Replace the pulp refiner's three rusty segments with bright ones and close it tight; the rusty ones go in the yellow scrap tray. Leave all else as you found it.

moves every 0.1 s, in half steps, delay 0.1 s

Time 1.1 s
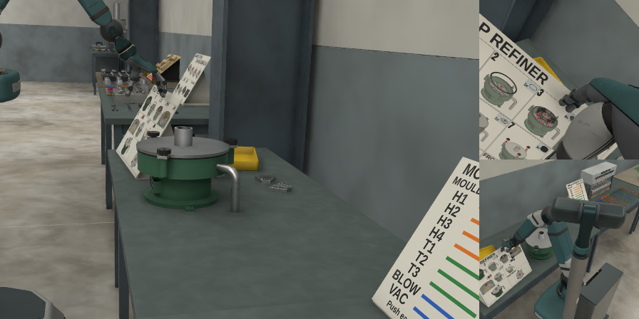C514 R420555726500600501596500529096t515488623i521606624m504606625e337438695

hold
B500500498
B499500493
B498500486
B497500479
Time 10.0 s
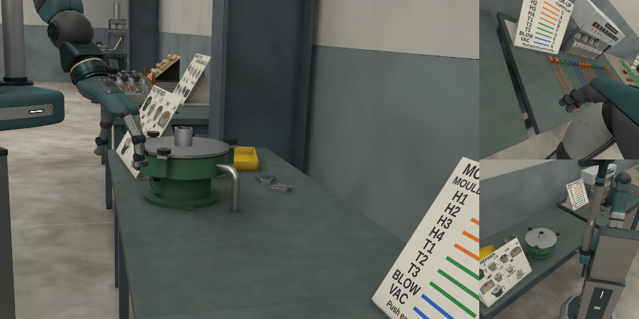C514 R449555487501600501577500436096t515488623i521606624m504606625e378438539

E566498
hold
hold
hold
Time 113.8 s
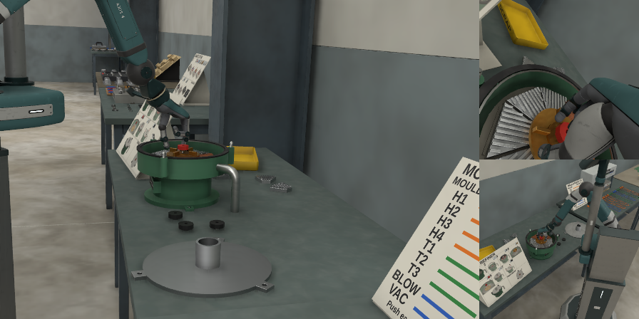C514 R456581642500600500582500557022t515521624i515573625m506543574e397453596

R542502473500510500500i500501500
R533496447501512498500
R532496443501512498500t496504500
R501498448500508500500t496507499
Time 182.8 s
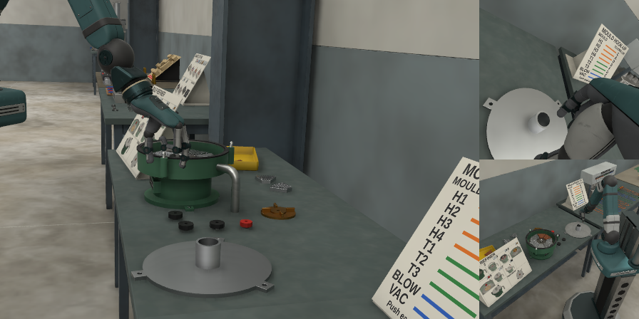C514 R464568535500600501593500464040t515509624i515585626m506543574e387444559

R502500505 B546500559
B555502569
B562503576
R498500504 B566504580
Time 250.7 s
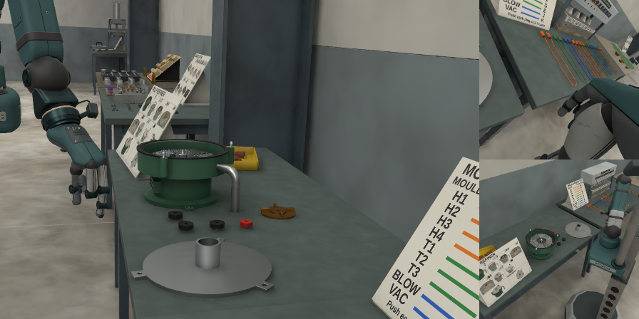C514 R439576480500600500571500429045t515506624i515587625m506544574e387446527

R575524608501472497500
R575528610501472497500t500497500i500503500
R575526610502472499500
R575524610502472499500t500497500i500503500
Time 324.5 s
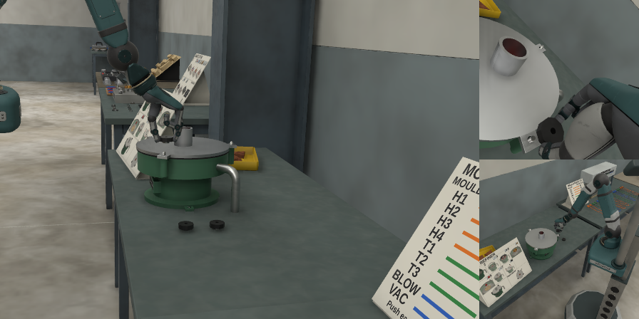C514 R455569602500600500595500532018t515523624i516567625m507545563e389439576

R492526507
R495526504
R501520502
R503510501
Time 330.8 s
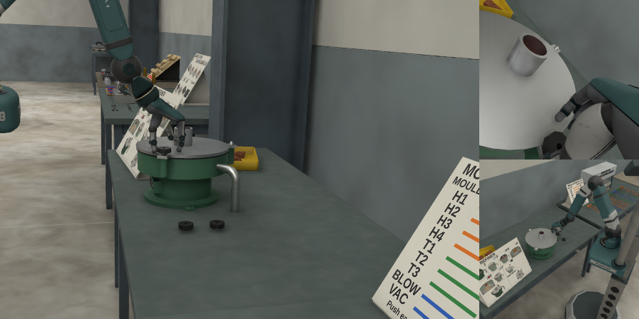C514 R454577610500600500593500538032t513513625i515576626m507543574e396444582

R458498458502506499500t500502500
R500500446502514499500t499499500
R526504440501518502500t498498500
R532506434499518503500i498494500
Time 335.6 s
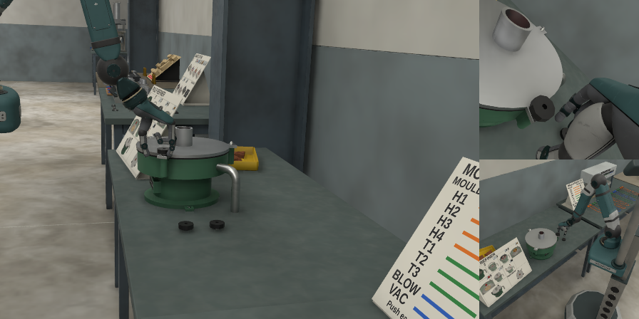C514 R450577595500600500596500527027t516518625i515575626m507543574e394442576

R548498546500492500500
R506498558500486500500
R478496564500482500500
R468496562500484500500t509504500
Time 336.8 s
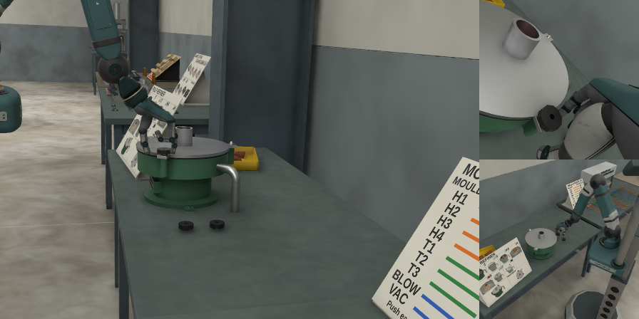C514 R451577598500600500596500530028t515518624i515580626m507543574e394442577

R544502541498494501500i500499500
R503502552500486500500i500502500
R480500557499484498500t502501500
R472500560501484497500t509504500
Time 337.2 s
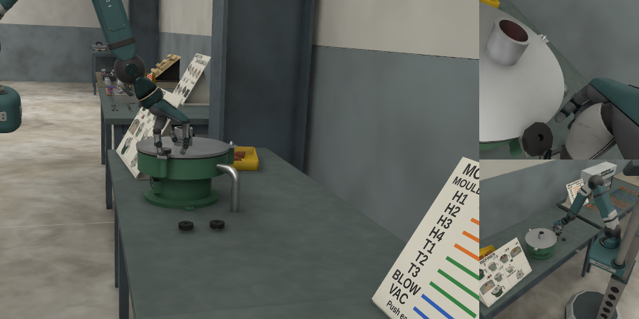C514 R458577603499600500595501533030t508514624i515574625m507543574e397444579

R454502531502490499500t511509500
R435500489t507510500
R455498457500506500500t501503500
R496498446500514500500t498500500
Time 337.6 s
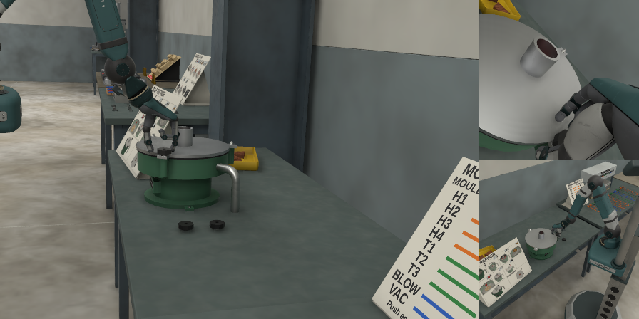C514 R449577609500600500592500540026t517518624i515575625m507543574e394443581

R521502438501518502500t498498500
R527502432501520502500i498492500
R546502463t499499500i498487499
R566500511500502500500
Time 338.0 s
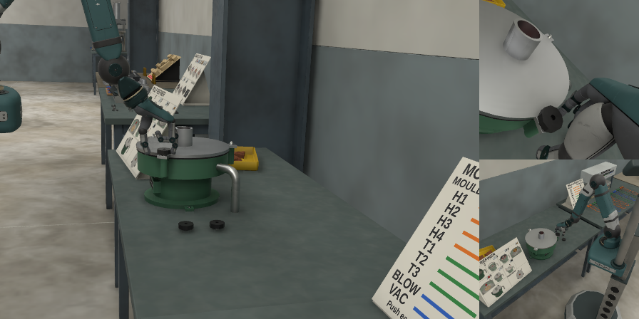C514 R450577598500600500596500530029t516518624i515580626m507543574e394442577

R548502546498492501500i500499500
R505500556500486500500
R478496558501484497500i500502500
R476498559499484498500t511505501
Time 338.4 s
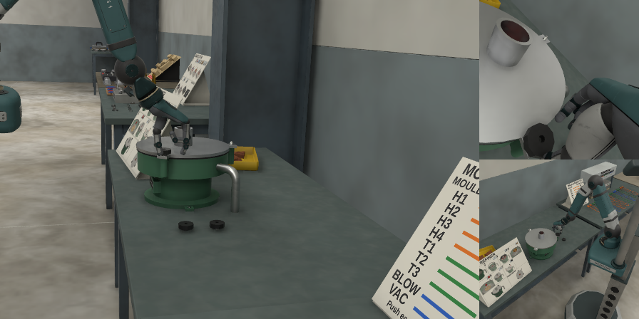C514 R458577604499600500594501533031t506513624i515575625m507543574e397444579

R485498538494482496500t516509501i500501500
R492500507488478492500t509505500i500499500
R489500477480470486500t501502500i500501500
R487502466474462482500t498499500i500502500
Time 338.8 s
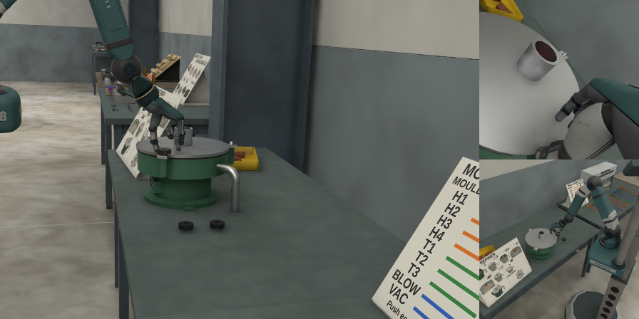C514 R454577611503600495589499546028t517517624i515576625m507543574e396444582

R487502473474466484500t496500500
R492502480480474488500t497505500i500496500
R496500489489486494500t499505500
Rt500505500
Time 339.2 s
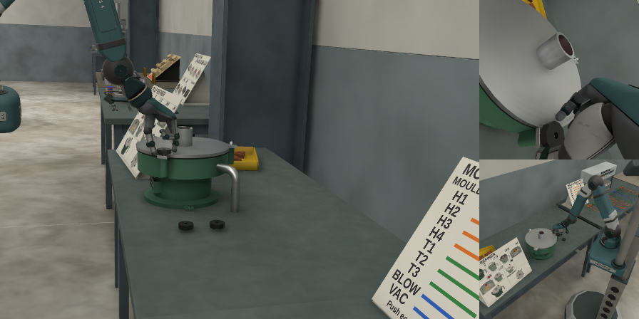C514 R453577605517597481576500565028t515517624i515576625m507543574e395443581

Rt500504500i500496500
Rt500504500i500496500
Rt500504500i500499500
Rt500501500i500501500
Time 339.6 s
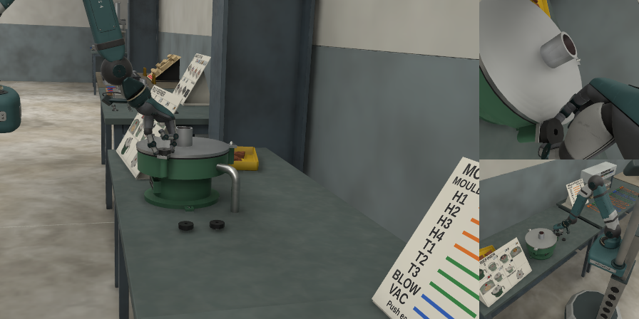C514 R453577604518596480575500567020t515523624i515572625m507543574e395443581

Rt501515496i502484496m500500499
Rt503531489i505468489m500500497
Rt505542480i507458479
R500500500500502500500i505459480m500500497
R500500500506508504500t505542480i504459479m500500497
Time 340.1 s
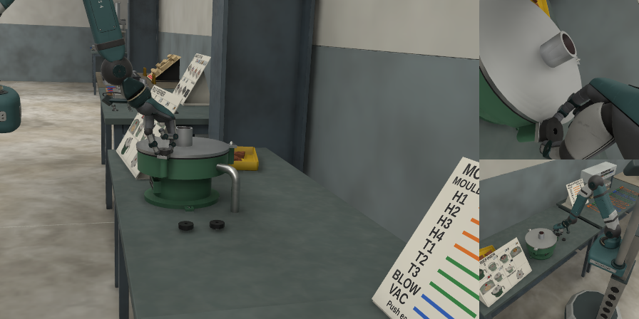C514 R453577604518596480575500566015t515526624i517569625m507543571e395443581

R504498499512518508500m500500497
R505498496520532514500t507541480m500500497
R506498493528546517500
R507498491535556518500t511542480m500500497
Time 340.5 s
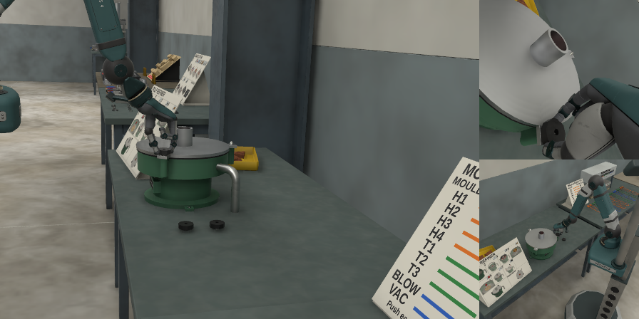C514 R452577605509599488585499553015t510526624i517569625m507543567e395443580

R506498489539560517500
R506500487539560513500t514542480i505459480m500500497
R503500486537556507500
R501500487529542504500t518542480m500501498
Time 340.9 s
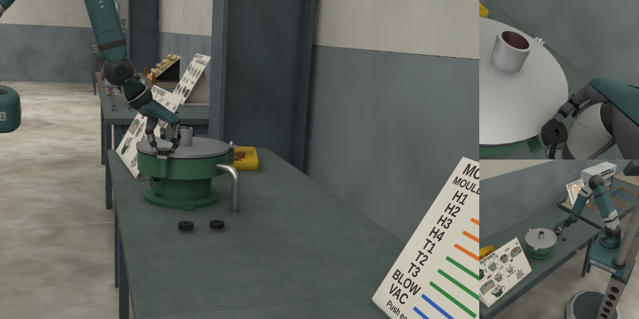C514 R453577605498599514599500515014t506527623i518569625m507544564e396443579

R502500489520528503500
R502500489511516500500
R503500490t521541480m500501500
R503500490502504499500
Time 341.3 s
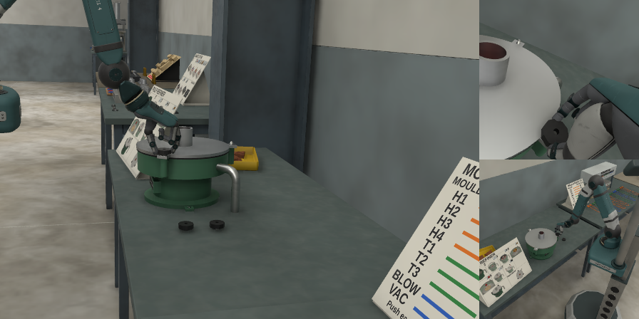C514 R453577604500596526600500498014t505528623i518569625m507545563e397444578

hold
Rt522541479
Rt517532488i502465485
Rt507511498i500488497
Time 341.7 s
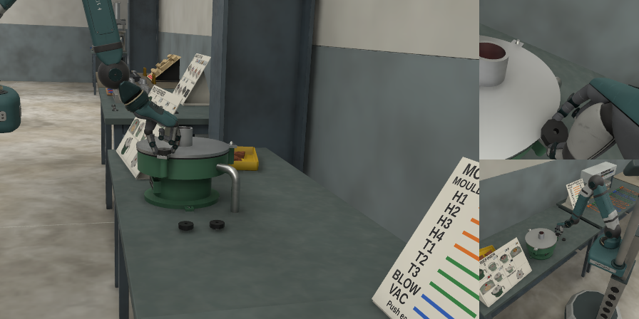C514 R453577604500596527600500498015t506528623i519569625m507545563e397444578

R503500492t500499500i500501500
Rt499497500i499503500
Rt500496500i500505500
Rt505485500i498514500m500499505
Rt507486501i497512500m500499506
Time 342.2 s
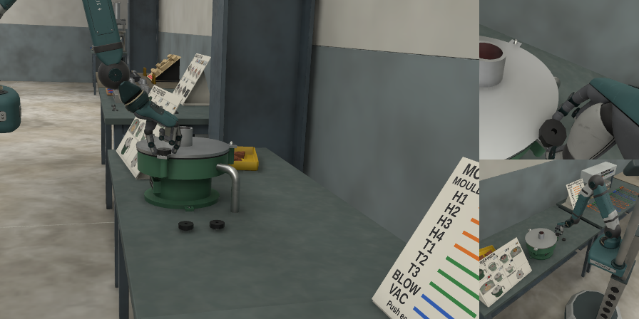C514 R453577604501596527600500497021t506523623i519573626m507545563e397444578

Rt507492501i497505500m500500506
Ri498498500m500500506
Rt503501501m500499505
Rt502501500
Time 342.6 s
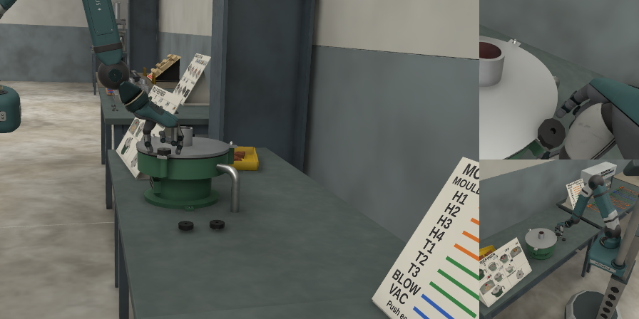C514 R453577603501596527600500497037t513511624i516582626m507544570e397444578

hold
Rm500500501
R500498500
R500484500
R502472495
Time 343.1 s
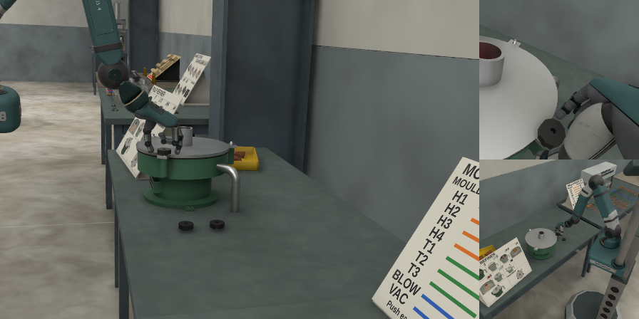C514 R453577603501596527600500497035t515513624i515581626m507543574e397444578

R517468472493498498500
R536476445485496500500t500499500i500501499
R555494421478496500500
R562516405476494499500i500501500
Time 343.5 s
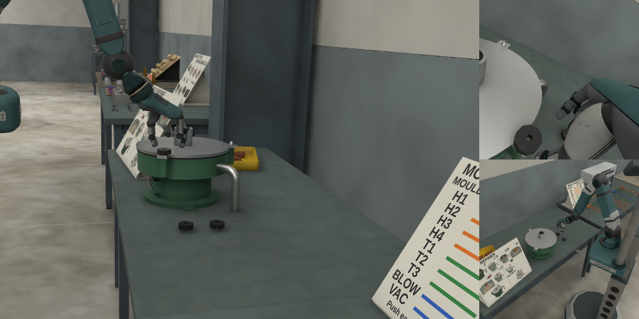C514 R458571596501598520600499498035t515512624i515581625m507543574e393441574

R556542403476494499500
R551562411477494501500
R540590433484494502500
R529608454489496500500
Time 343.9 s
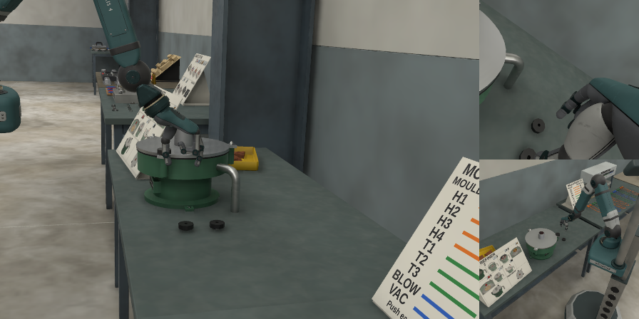C514 R469581578500600504600500503036t515512624i515582626m507543574e403447568

R515616473493498498500
R504608483496498500500
R498582490
R496552495
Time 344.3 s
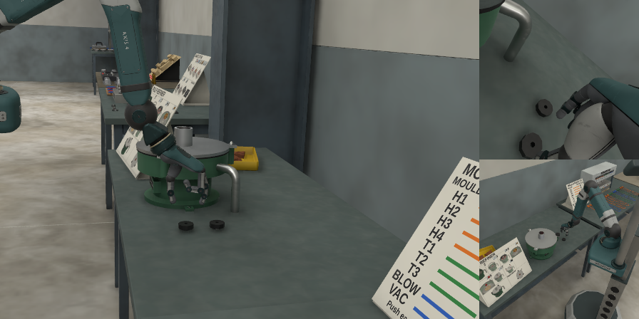C514 R472603573499600500600501505036t515512624i515582626m507543574e419464566

R497526499
hold
hold
hold
R500508500
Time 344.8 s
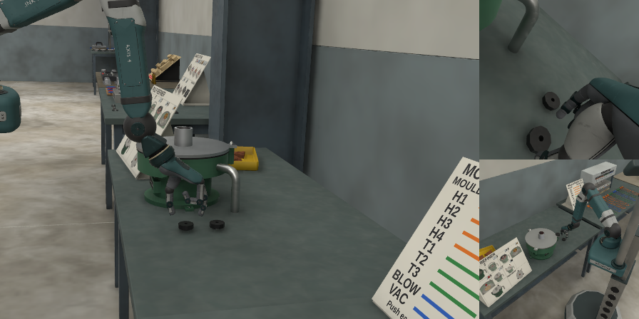C514 R472608572500600500600500505036t515512624i515582626m507543574e423470566

R498518501
R498530501
R499536503
R501534502
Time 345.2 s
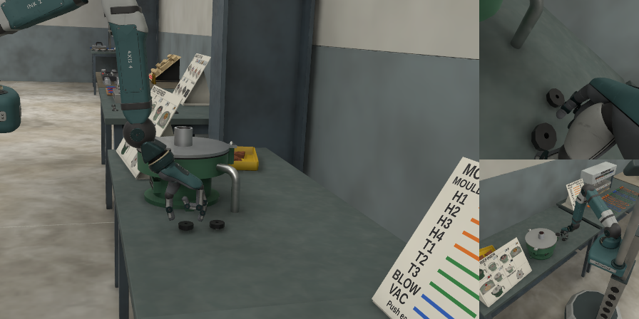C514 R471613572500600500600500505036t515512624i515582626m507543574e425473566

R500526500
R499514498
hold
R500500500
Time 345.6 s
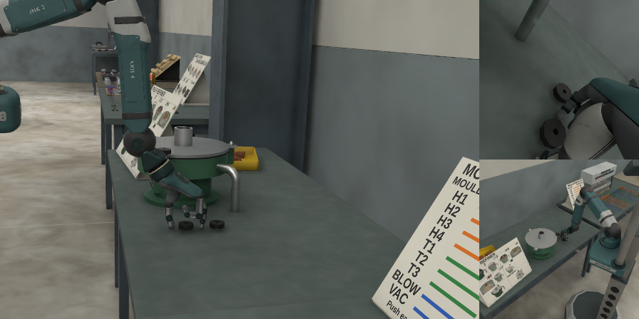C514 R471617572500600500600500505036t515512624i515582626m507543574e428478567

Rt500505500i500495500
hold
Rt500505500i500495500
Rt500504500i500495500
Rt500504500i500495500
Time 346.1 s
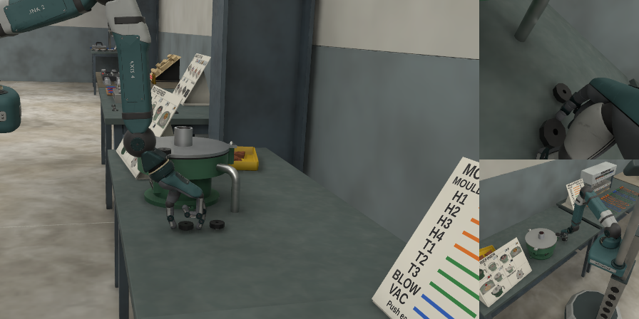C514 R471617572500600500600500505029t515516624i515577626m507543574e428478567

Ri500495500
Rt500503500i500494500
Rt500503500i500494500
Rt500504500i500494500
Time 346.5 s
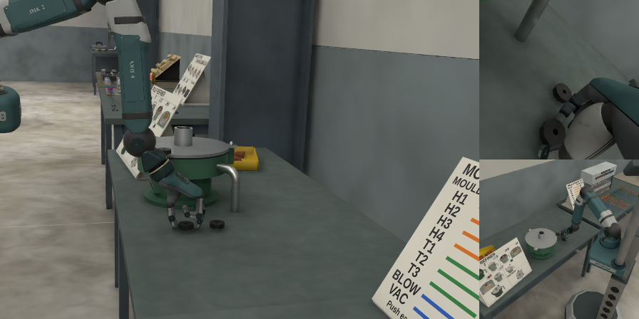C514 R471617572500600500600500505023t515520624i515572626m507543574e428478567

Rt500504500i500494499
Rt500502500
Rt500509498i501488497m500500498
Rt501517496i503482495m500500497
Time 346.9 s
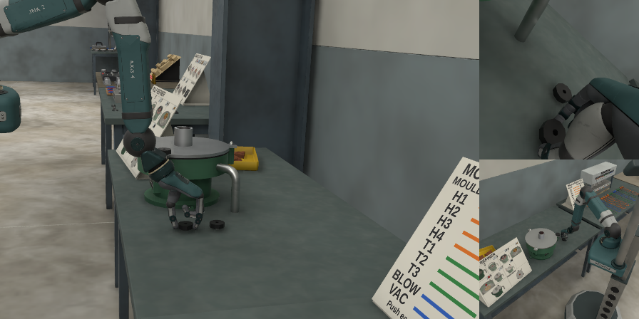C514 R471617572500600500600500505019t515522624i515568626m507543574e428478567

Rt501520495i503481494m500500497
Rt501520495i503480494m500500497
R500498500m500500497
R500486500t502520495m500500497
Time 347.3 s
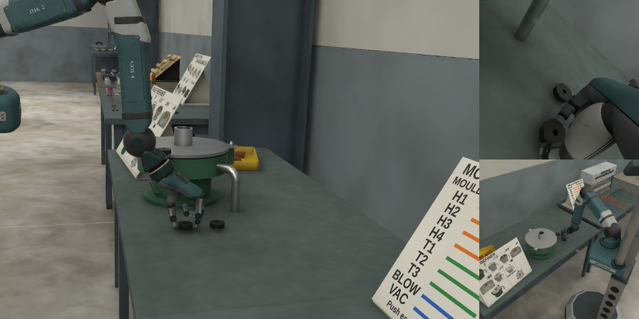C514 R471617572500600500600500505018t515523624i515567625m507544570e428478567

R500466500m500500497
R502440499
R504416499m500500497
R504394499
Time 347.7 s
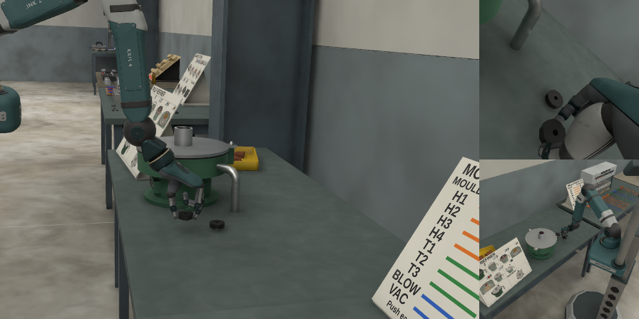C514 R472608572500600500600500505018t515523624i515567625m507544567e425472566

R503380501m500500497
R495376510500498500500
R483382522500494500500
R465396542498488501500m500501499
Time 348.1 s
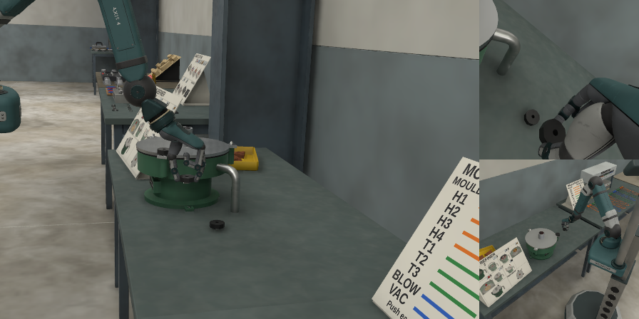C514 R471584573501600500600499506018t515523624i515567625m507544564e410453566

R449416561500484500500
R434442579501480502500
R429464592501474502500
R428480601501470502500
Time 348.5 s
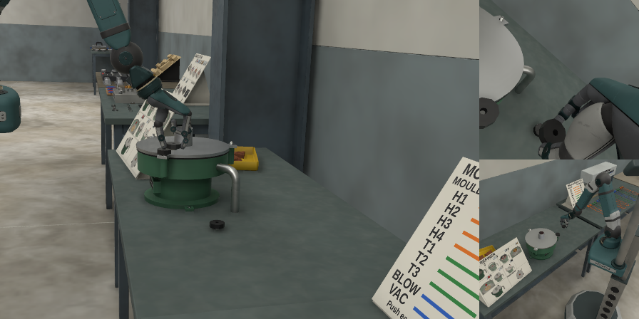C514 R460568586500600500598500518018t515523624i515567625m507545563e392440569

R432490611501468502500
R439496618501468502500
R450500625501466502500
R459498632503466501500
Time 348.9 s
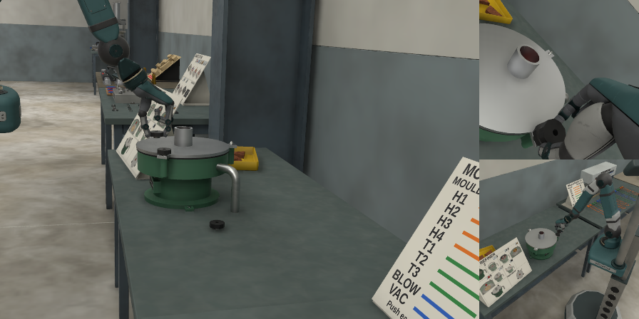C514 R447566607500600499592500539018t515523624i515567625m507545563e383436576

R465496636503468501500
R476498636503470501500
R487500636502472499500
R491498635502474499500
